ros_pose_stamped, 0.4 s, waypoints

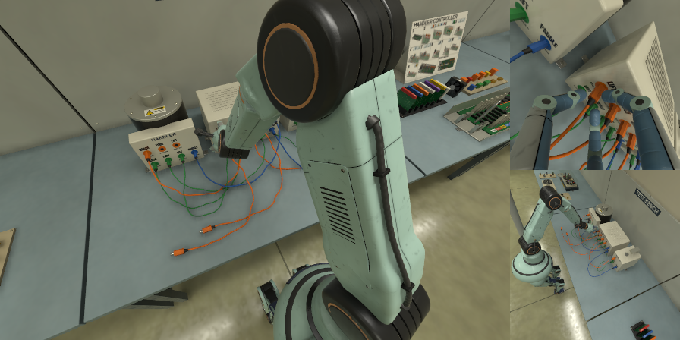R 576 98 127, 77 -2 -63, 29 -88 38, 28, tips 0 -23 147, 17 10 145, -20 11 146. Base. Head -22 55. Camera 39 183 670, 53 -21 -82, -38 -93 0
pose: {position: {x: 0.5761, y: 0.0977, z: 0.1273}, orientation: {x: 0.876, y: 0.219, z: 0.413, w: 0.116}}
gripper: {position: 0.0284}
thumb: {thumb_x: 0.0000, thumb_y: -0.0234, thumb_z: 0.1465}
index: {index_x: 0.0172, index_y: 0.0100, index_z: 0.1454}
middle: {middle_x: -0.0203, middle_y: 0.0115, middle_z: 0.1460}
base: {forward: 0.0000, left: 0.0000, turn_left: 0.000}
head: {pan: -0.385, tilt: 0.961}

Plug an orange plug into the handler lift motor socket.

pose: {position: {x: 0.5713, y: 0.0975, z: 0.1314}, orientation: {x: 0.875, y: 0.225, z: 0.413, w: 0.113}}
gripper: {position: 0.0298}
thumb: {thumb_x: 0.0000, thumb_y: -0.0234, thumb_z: 0.1460}
index: {index_x: 0.0195, index_y: 0.0111, index_z: 0.1467}
middle: {middle_x: -0.0204, middle_y: 0.0115, middle_z: 0.1468}
